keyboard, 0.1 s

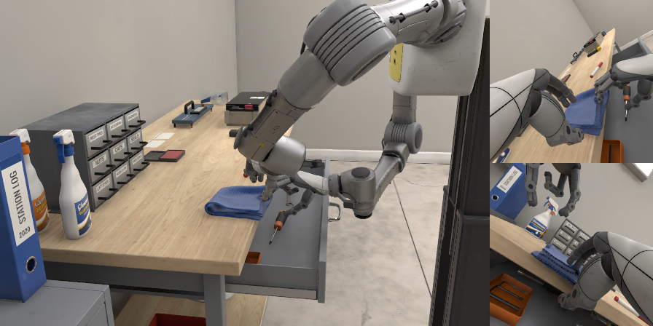R 81 522 1193, -71 69 11, -68 -72 12, 57, tips 13 14 134, 26 87 135, 7 87 136, -11 44 71. L 31 428 1090, -13 91 40, 28 42 -86, 49, tips 13 -18 134, 25 -83 136, 7 -83 135, -11 -44 71. Camera 688, -1 32 95, 100 3 0

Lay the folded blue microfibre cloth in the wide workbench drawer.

R> a1 r2 s1 z12 thumb -1 -4 -1 index 0 4 0 middle 0 4 0 L> x1
